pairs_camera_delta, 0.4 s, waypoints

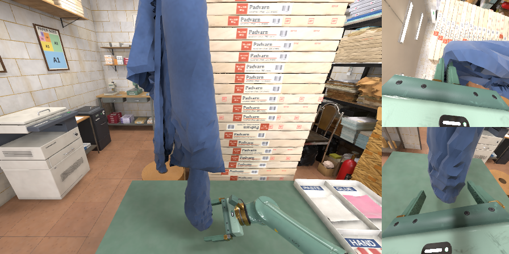R 59 350 580, -89 35 31, 0 -67 75, 102. L -50 -406 235, 57 -31 76, 0 93 37, 7. Base. Head 0 22. Camera 1511, 0 -93 -38

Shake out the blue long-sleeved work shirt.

R: position x=-22 y=+3 z=+3 rotation rx=+0.1 ry=+0.1 rz=-0.1 grip=-1 | L: position x=+0 y=+0 z=+0 rotation rx=-0.2 ry=+0.0 rz=+0.0 grip=-2 | base forward=+0 left=+1 turn_left=+0.0 | head pan=+0.0 tilt=-0.1
